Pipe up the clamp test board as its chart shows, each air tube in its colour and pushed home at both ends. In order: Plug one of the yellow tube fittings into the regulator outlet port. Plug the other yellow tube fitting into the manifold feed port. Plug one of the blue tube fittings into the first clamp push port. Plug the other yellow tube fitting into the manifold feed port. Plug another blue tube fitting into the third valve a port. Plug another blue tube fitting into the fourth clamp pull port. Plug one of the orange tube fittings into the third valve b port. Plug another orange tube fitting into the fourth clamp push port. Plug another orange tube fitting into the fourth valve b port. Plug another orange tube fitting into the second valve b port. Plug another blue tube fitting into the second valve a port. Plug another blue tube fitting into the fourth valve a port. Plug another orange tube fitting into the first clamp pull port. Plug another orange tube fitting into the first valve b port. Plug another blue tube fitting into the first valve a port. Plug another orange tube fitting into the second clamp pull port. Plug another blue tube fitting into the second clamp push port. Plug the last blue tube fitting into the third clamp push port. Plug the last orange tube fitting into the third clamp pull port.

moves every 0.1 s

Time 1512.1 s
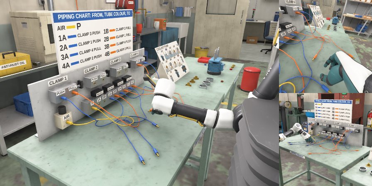C522 R522618481462588527559501580013t515527624i515567625m507543574r490540566l478539559e594591411

R501496509501483501500
R501497509501483500500
R501497509500483500500
R501497509500483500500
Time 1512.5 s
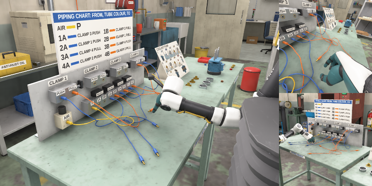C522 R522617485457588519541501591013t515527624i515567625m507543574r490540566l478539559e601593415

R501497510500483500500
R501497510500483500500
R501497510500483500500
R500497510501483501500
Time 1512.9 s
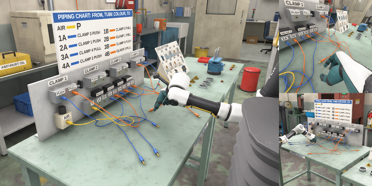C522 R522617489454588506515501599013t515527624i515567625m507543574r490540566l478539559e609593423

R500498510501483501500
R500499509500483500500
R499498509500483500500
R499498510500483500500
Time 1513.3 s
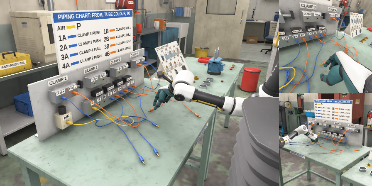C522 R522617493453588495490500600013t515527624i515567625m507543574r490540566l478539559e617591433

R500499510500483500500
R500499510500482500500
R500500510500483500500
R499500510500483500500
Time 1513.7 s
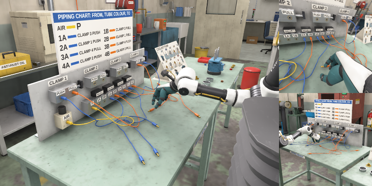C522 R522617497456588484466501594013t515527624i515567625m507543574r490540566l478539559e623587444

R498500510500483500500
R498500511500482501500
R498501512500483501500
R497502512500483500500
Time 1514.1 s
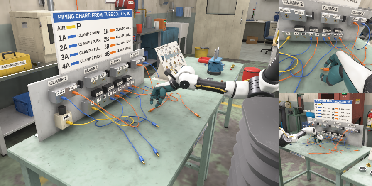C522 R521619502461588473444500583013t515527624i515567625m507543574r490540566l478539559e625581454

R497503512500483500500
R497504512500485500500
R497505510500487500500
R496505507501492500500
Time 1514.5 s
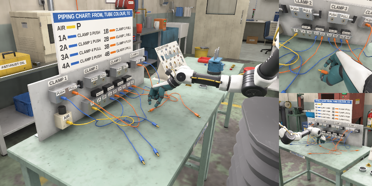C522 R520621506467588466428501570013t515527624i515567625m507543574r490540566l478539559e622576460

R497505505
R499503502500499500500
hold
hold
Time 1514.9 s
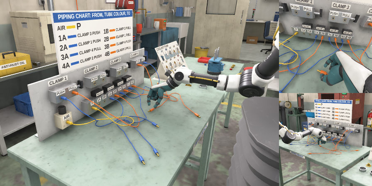C522 R519623508468588465427501568013t515527624i515567625m507543574r490540566l478539559e619576461

hold
R501505500500501500500
R501511502
R501512501
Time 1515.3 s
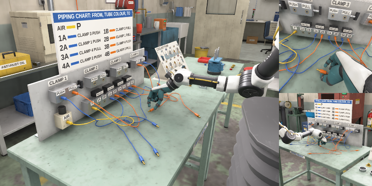C522 R520626508468588465428501569013t515527624i515567625m507543574r490540566l478539559e618576460

R500508500
R500505500
R499503499
R500502499
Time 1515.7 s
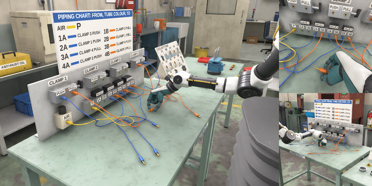C522 R520628509468588465428501569013t515527624i515567625m507543574r490540566l478539559e617577459

R500501499
R501501499
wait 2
Rt499505500i500496500
hold
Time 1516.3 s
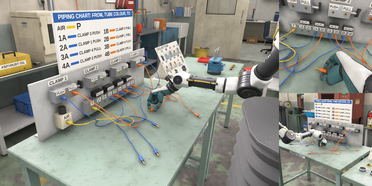C522 R520629509468588465428501569012t516527624i515566625m507543574r490540566l478539559e616577459

Ri500496500
Rt499505500i500496500
Rt499505500i501496500
Rt499505499i501496500
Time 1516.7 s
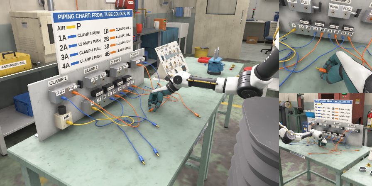C522 R520629509468588465428501569005t516532625i516561625m507543574r490540566l478539559e617577459

Rt498506499i500496500
Rt498506499i500496500
Rt499500500i500499500
Rt500504498i501496498m500500499
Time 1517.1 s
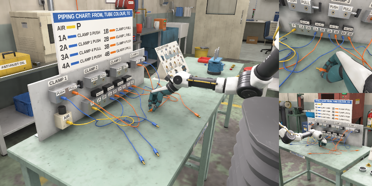C522 R520629509468588465428500569001t516535625i516558626m507543574r490540566l478539559e616577459

Rt500508497i502492497m500500497r500500497l501500498
Rt500511496i502489496
Ri501491497m500500497r500500497l501500497
Rm500500497r500500497
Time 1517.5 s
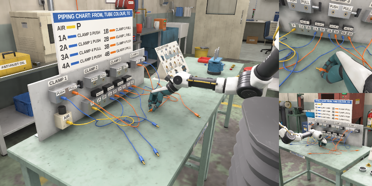C522 R520629509468588465428501569000t517535624i517557625m507543571r490540563l479539557e616577459

Ri501491497m500500497l500500498
Rm500500497r500500497l500500498
Rm500500497l500501498
Rm500500497r500501497l500501498
hold
Rm500500497r500501498l500501498
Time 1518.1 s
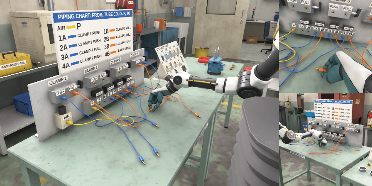C522 R520629509468588465428500569000t517536624i516557625m507544565r490541558l479541553e616577459

hold
hold
R500498499m500501499r500501499l500501499
R500497499
R500496499t500508498i501492497
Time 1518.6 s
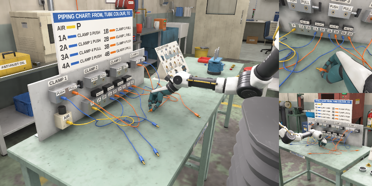C522 R519629509468588465428501569000t516536624i516557625m507545563r490542557l478542551e617577459

R500495499t500504499i501496498r499501499
R500494499t500503499i500497499m500500501r500501501l501499501
R500493498m500500502r500500502l501499502
R500493498m500500503
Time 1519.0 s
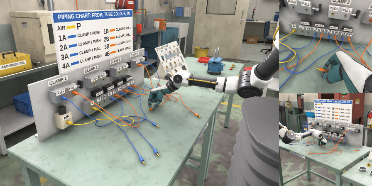C522 R519627509468588465428501569001t516535624i516558625m507544564r490542558l479541552e617577460

R501493498
R500494496501498500500
R500495492500495500500
R500496488500491500500
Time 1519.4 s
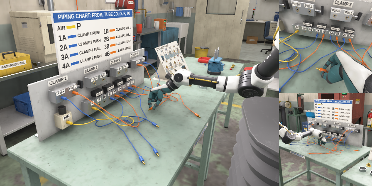C522 R519625507469588464425501566001t516535624i516558625m507545566r490542558l479541553e618577460

R500497486500489500500
R499497485500488501500
R499496485500488501500
R499495485500487500500
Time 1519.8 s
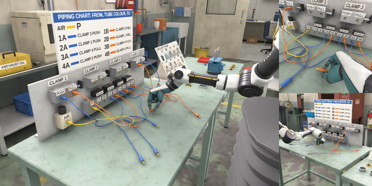C522 R519625501475588460415500552001t516535624i516558625m507545566r490542558l479541553e618576461

R499495484500487500500
R500496484500488500500
R500497484500488500500
R500498484500488500500
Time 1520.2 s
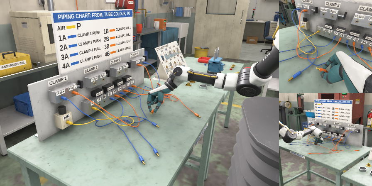C522 R519624495483588456407500536001t516535624i516558625m507545566r490542558l479541553e617575462

R500498484500488500500
R499498484500488500500
R499498484500488500500
R499498484500488500500
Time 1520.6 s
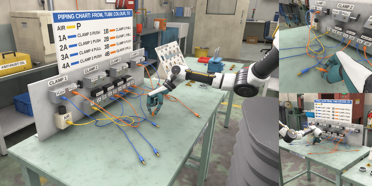C522 R519624488491588454402500519001t516535624i516558625m507545566r490542558l479541553e614575461

R499498483500488500500
R499498483500488500500
R500499483500487500500
R499498484500487500500
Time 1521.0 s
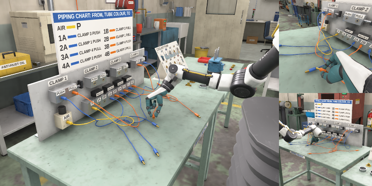C522 R519624482499588453400500502001t516535624i516558625m507545566r490542558l479541553e610576460

R499498483500488500500
R499499483500488500500
R500499483500488500500
R500499484500489499500
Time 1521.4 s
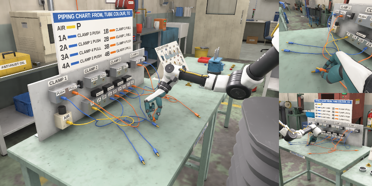C522 R519624475507588453401500485001t516535624i516558625m507545566r490542558l479541553e605577458

R499498486500491500500
R499498490500493500500
R500499492500494500500
R500499495
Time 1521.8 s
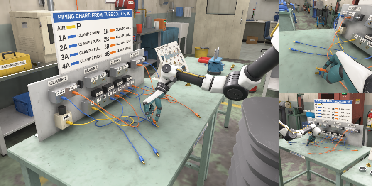C522 R519625472512588454403500475001t516535624i516558625m507545566r490542558l479541553e602577457

hold
hold
R502499499
R502499500
R502499500
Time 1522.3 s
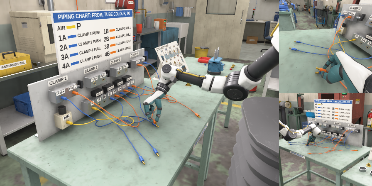C522 R519625472512588454403500475001t516535624i516558625m507545566r490542558l479541553e602577456

R501499499
R501500499
hold
hold
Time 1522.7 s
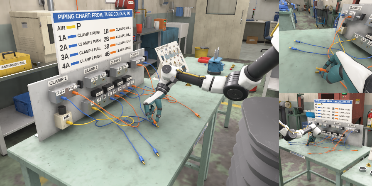C522 R519625472512588454403500475001t516535624i516558625m507545566r490542558l479541553e602577456

hold
Rt500502500i500498500
Rt501500500i500499500
Rt500499500i500501500
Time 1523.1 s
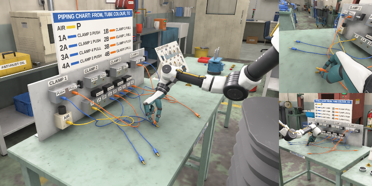C522 R519625472512588454403500475002t516535624i516558625m507545566r490542558l479541553e602577456

hold
hold
R501500499
hold
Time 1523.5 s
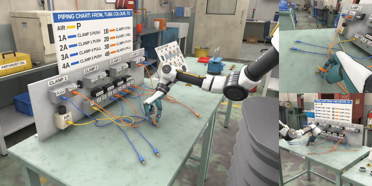C522 R519626472512588454403500475003t516534624i516559625m507545566r490542558l479541553e602577456

R501501499
hold
hold
R500499499t500501500i500499500
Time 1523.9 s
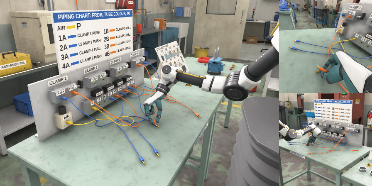C522 R519626472512588454403500475003t516534624i516559625m507545566r490542558l479541553e602577456

hold
Rt499502500
hold
Rt499502499i500499499
